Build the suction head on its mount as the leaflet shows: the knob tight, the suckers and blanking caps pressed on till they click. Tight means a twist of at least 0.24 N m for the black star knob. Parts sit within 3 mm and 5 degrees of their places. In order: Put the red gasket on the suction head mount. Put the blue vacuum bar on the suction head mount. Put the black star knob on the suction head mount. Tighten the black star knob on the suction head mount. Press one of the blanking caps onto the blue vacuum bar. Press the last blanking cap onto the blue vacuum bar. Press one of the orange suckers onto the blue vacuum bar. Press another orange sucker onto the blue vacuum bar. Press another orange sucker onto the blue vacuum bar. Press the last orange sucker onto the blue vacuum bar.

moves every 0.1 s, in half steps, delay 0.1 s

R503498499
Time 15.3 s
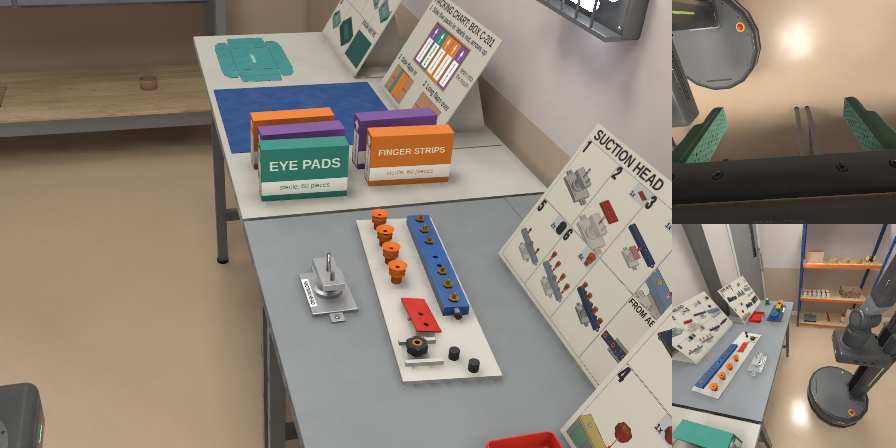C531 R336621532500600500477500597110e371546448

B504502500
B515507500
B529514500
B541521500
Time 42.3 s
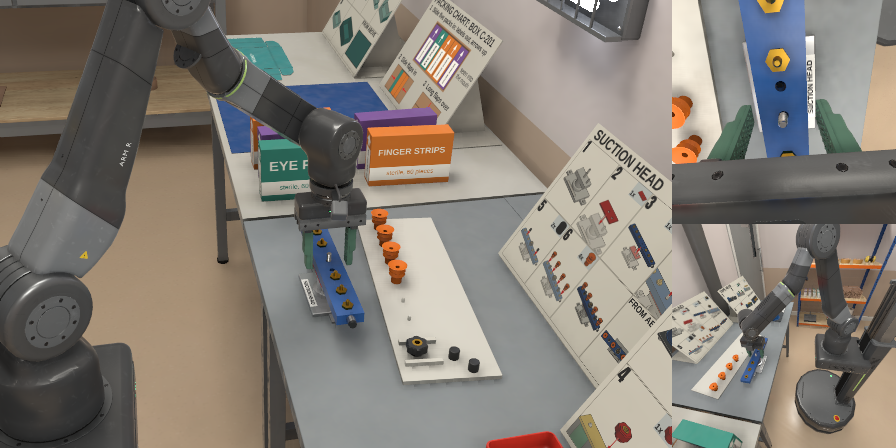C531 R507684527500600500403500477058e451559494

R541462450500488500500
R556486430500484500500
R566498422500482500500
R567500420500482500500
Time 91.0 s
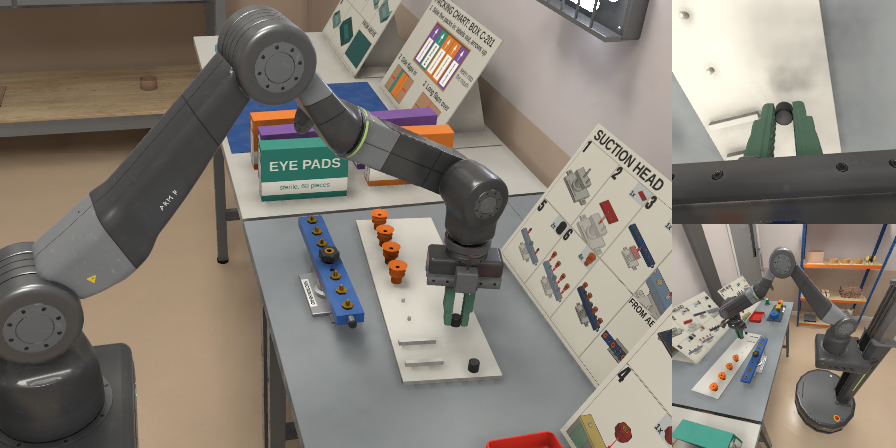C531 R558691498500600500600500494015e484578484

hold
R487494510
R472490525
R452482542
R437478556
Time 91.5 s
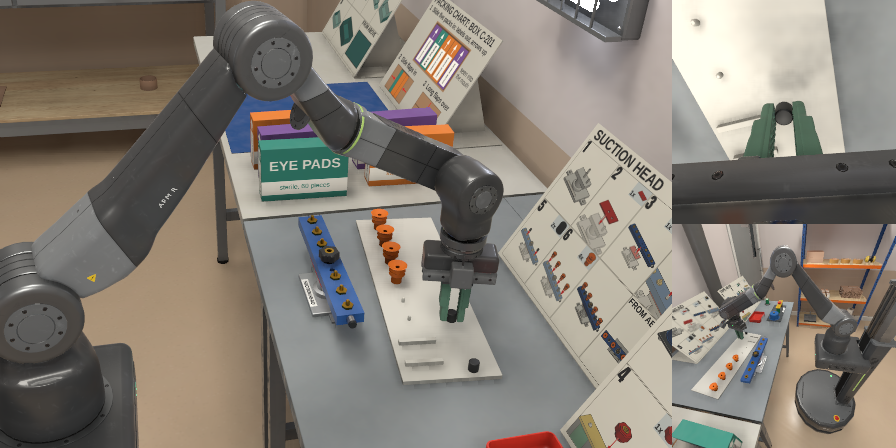C531 R556690501500600500600500494015e482577485

R429476565
R425476570
R423474569
R423470569
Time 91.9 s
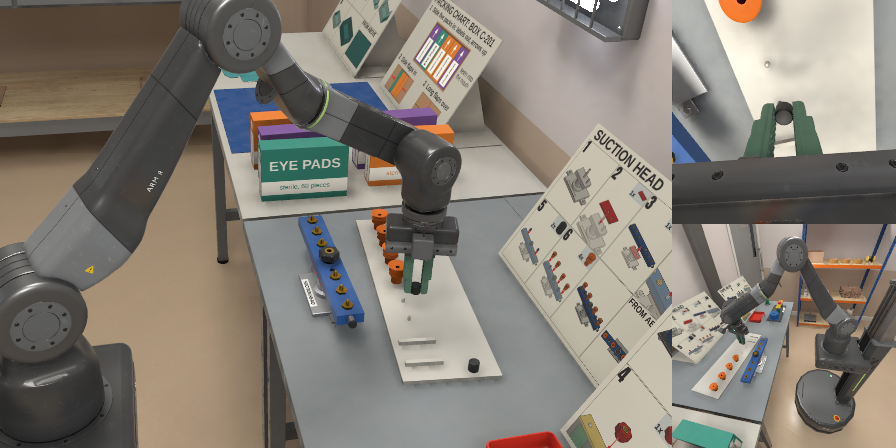C531 R539685516500600499600500494015e468568492

R423472569
R424474572
R422476571
R422474571
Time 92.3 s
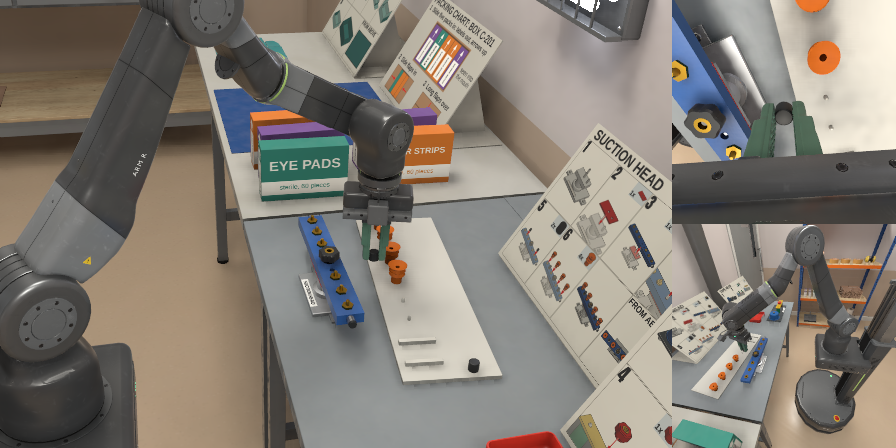C531 R522679531500600499600500494015e456563496

R425476568
R432480562
R444490550
R457500536
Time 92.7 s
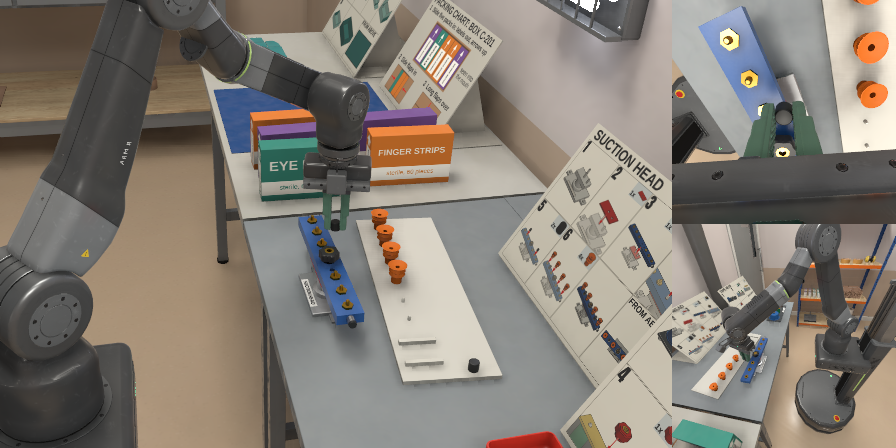C531 R507675545500600499600500494015e447561500

R475510518
R490516504
hold
hold
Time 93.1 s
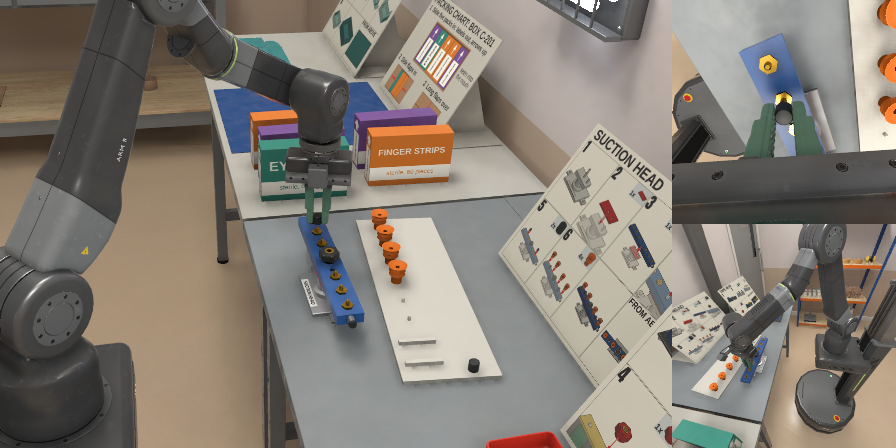C531 R502677549500600499600500494015e446562502

hold
R498500499
R498504499
R499504497
R499504497
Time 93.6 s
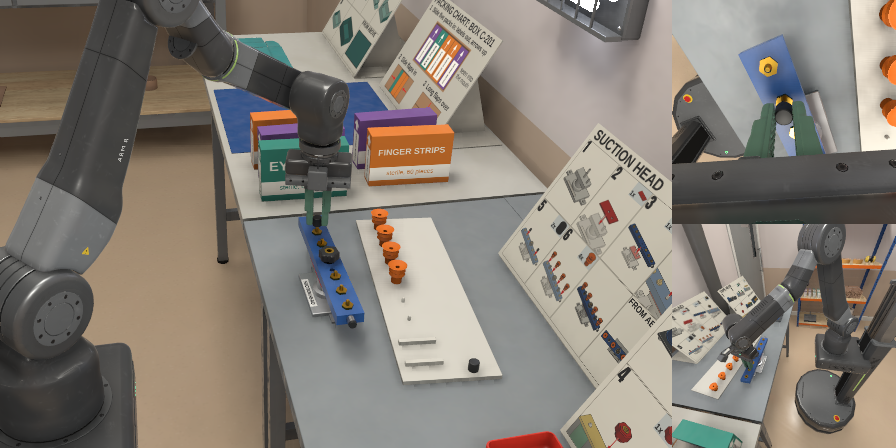C531 R502678549500600500600500494015e447562502

R499504497
R499504497
R499504497
R499506497
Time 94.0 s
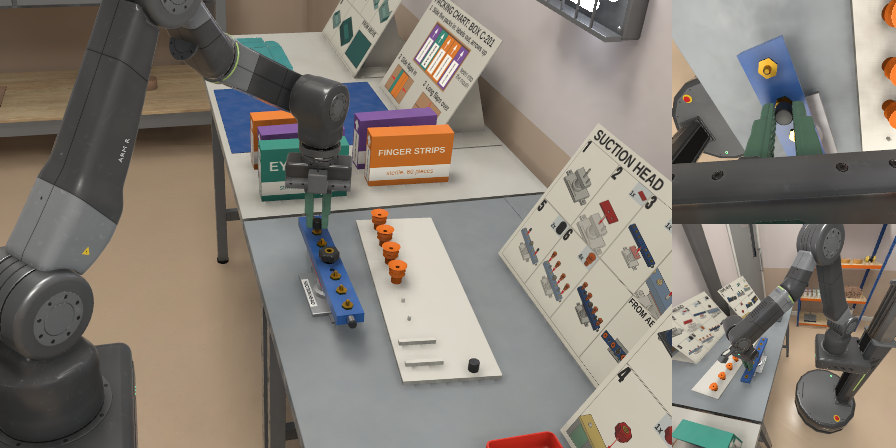C531 R502679549500600500600500494015e447563503

R499506497
R499508497
R499510497
R499512497
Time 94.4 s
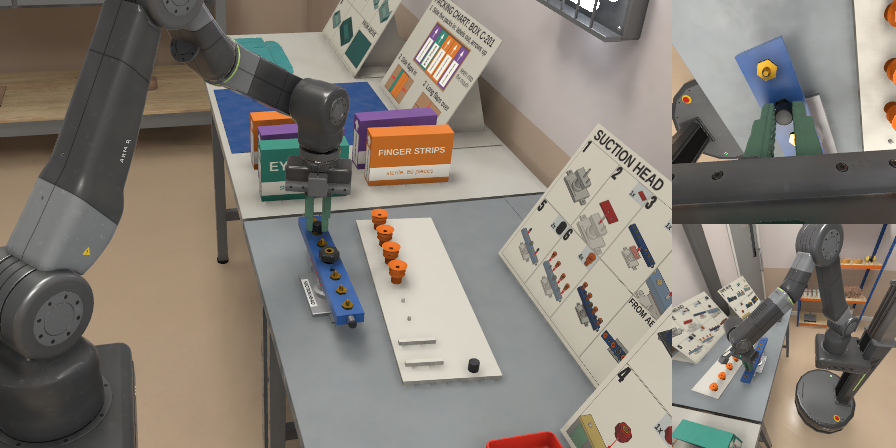C531 R502681549500600500600500494015e448563503

R499516497
R499518497
hold
hold
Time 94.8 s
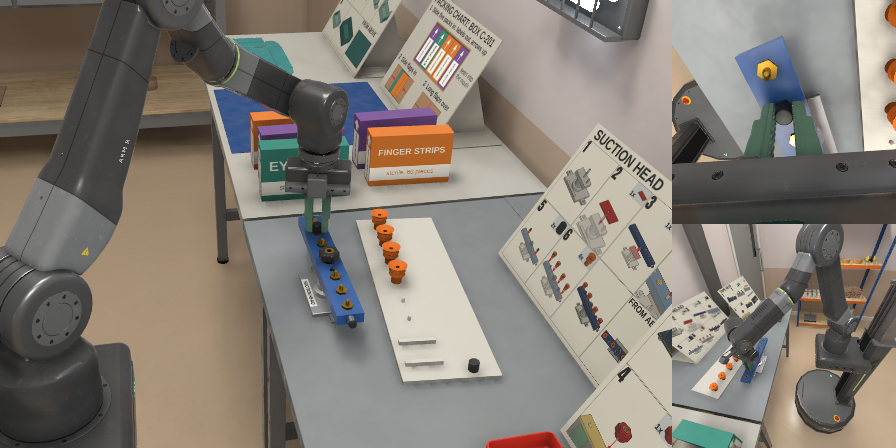C531 R502681549500600500600500494015e448563504

R499514497
R499510497
R499506497
R499502497
R499500497
R499498497
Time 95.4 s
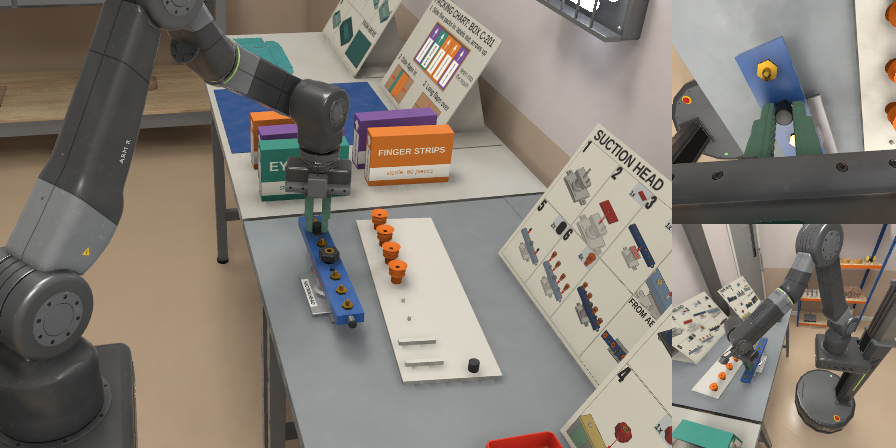C531 R502681549500600500600500494015e448563503

hold
hold
hold
R499500497
R499502497500500500514
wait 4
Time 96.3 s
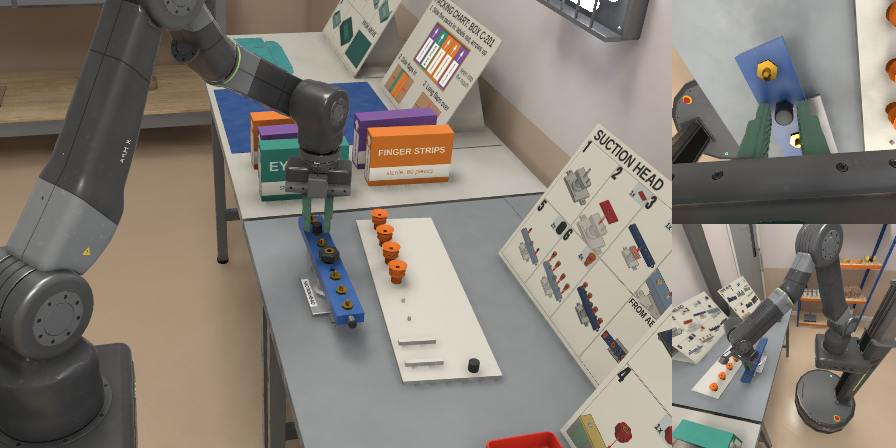C531 R502681549499600500600501494029e448563504

hold
R497482497
R501464492
R523462471501500498505
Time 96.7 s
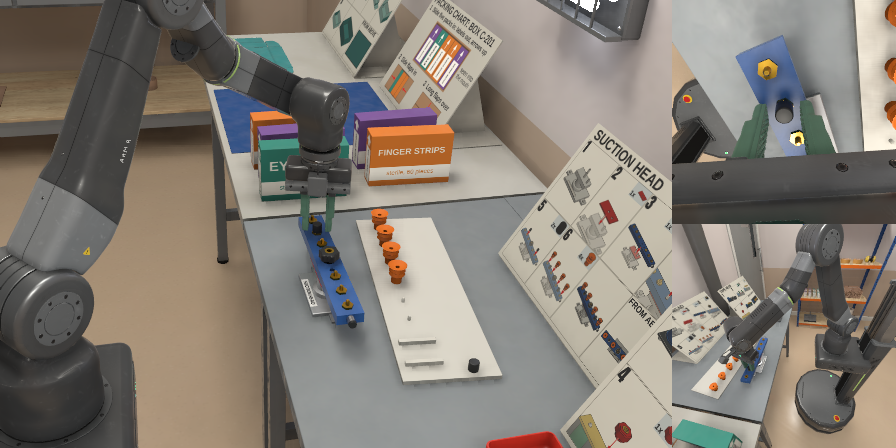C531 R502679549499600499600501494029e447563503

R545472445
R559486427
R567494420
R569500414500500500497
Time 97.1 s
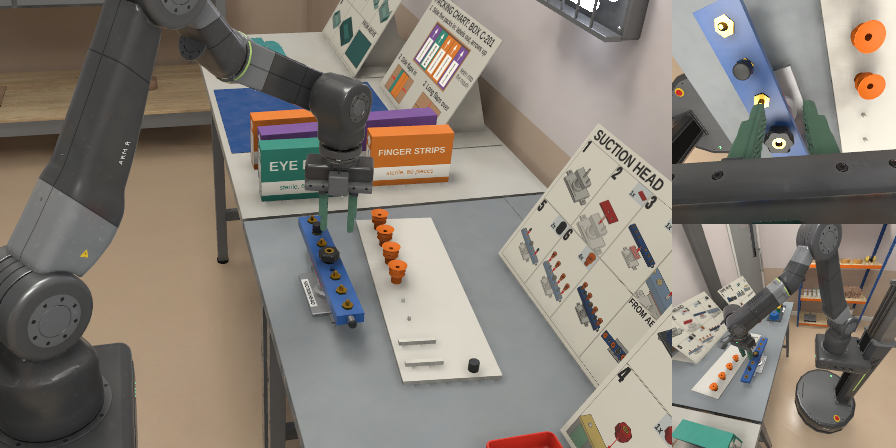C531 R514674535500600500600500494034e452561495

R570500412
R567500413
R567500413500500500507
R567500413
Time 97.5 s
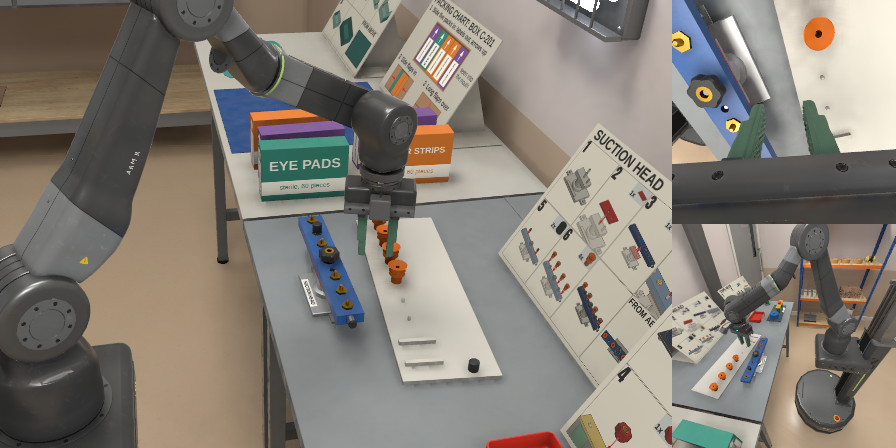C531 R530675517499600500600501494034e461562488

R570500412
R569500414
R566502415
R566500415
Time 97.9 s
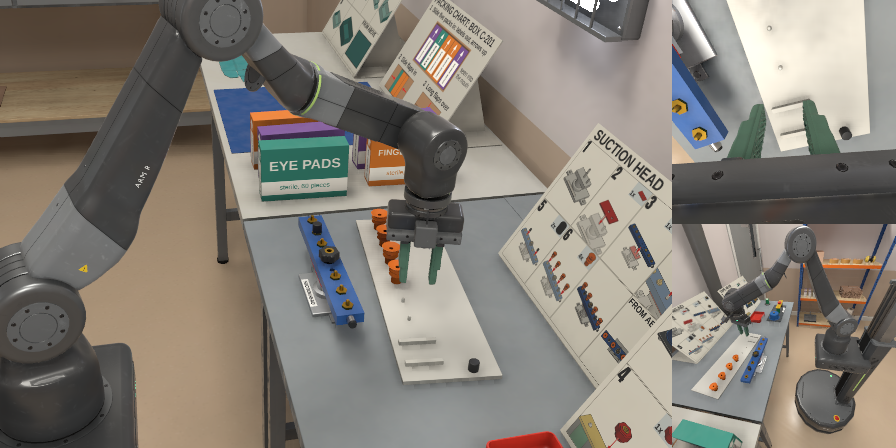C531 R544675502499600500600501494031e468565483

R566500415
R565506419
R557516428
R539534449
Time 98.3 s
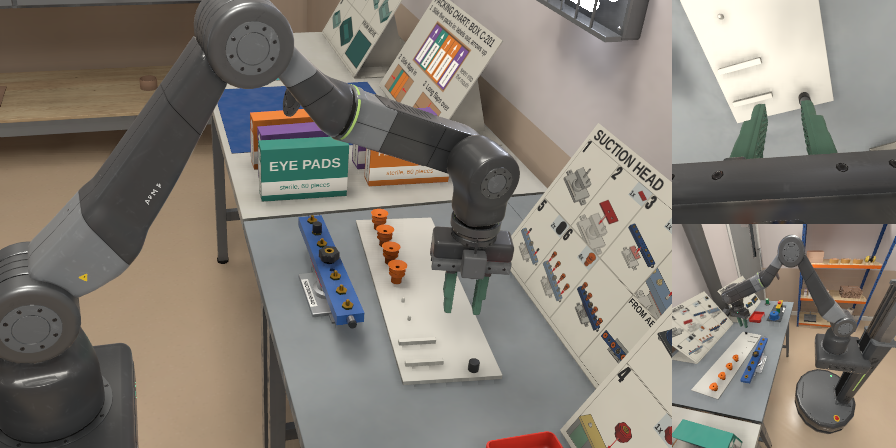C531 R560677483499600500600501494031e480572475

R521548470
R507552488
R499546497
R497536501
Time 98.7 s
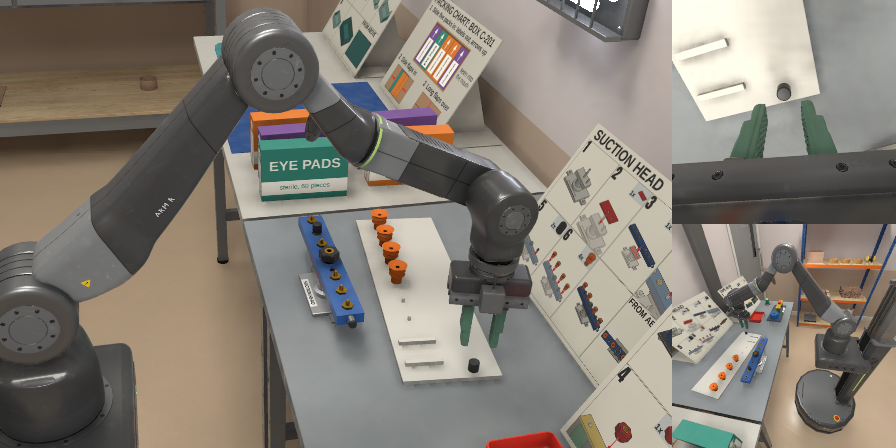C531 R563688479499600500600501494031e486577474

R497526501
R498512499
hold
hold
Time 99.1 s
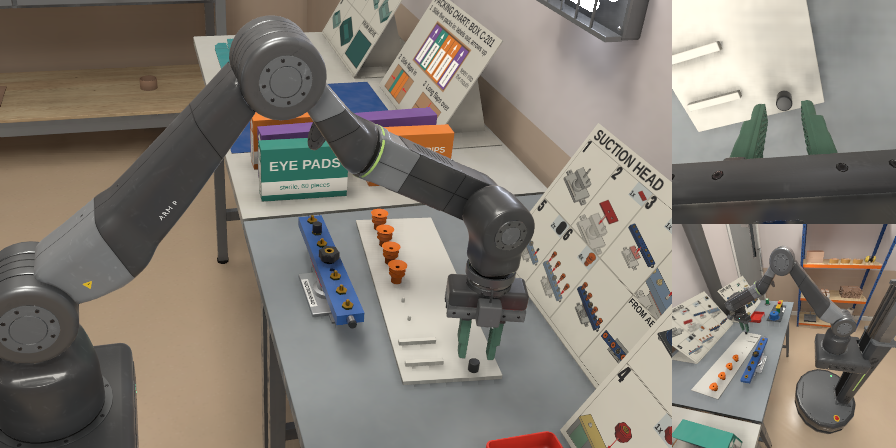C531 R563691479500600500600500494031e488579475

hold
hold
R499498502
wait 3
R497510501
